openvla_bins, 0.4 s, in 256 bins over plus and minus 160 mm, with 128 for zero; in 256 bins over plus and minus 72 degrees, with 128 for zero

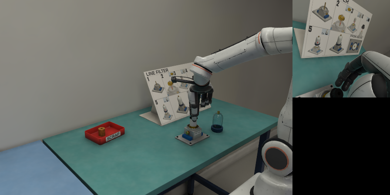R 224 80 1269, 1 94 35, 17 -35 92, 38, tips 21 37 177, 33 96 178, 9 96 178, -14 57 94, -30 56 84. Base. Camera 614, 0 -94 -33

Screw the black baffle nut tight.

128 128 128 128 92 116 70 128 128 128 128 128 128 128 128 128 128 128 128 128 128 128 128 128 128
